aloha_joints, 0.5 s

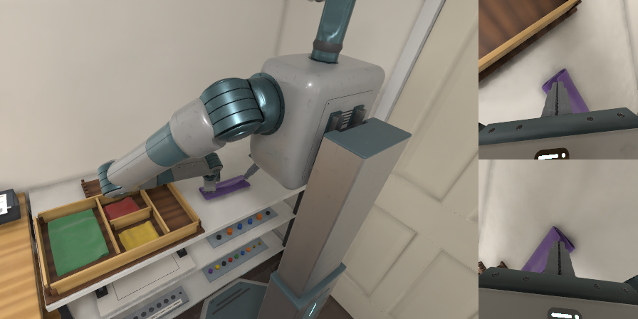R joints 50 51 -108 121 10 -55 -17, 437 -199 48, 40 22 -89, -79 -41 -46, 2. L joints 42 29 -96 114 14 -71 -21, 451 29 45, 40 -22 -89, 78 -42 46, 2. Torso joints 929. Base. Camera -319 550 855, 62 -56 -56, -60 -79 12
[0.736, 0.504, -1.678, 1.995, 0.240, -1.246, -0.371, 0.02, 0.868, 0.884, -1.881, 2.115, 0.179, -0.960, -0.297, 0.02, 0.929, 0.000, 0.000, 0.000]

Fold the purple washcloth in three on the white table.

[0.683, 0.565, -1.718, 2.000, 0.042, -1.091, -0.391, 0.00, 0.764, 0.937, -1.864, 2.081, -0.085, -0.802, -0.278, 0.00, 0.929, 0.000, 0.000, 0.000]
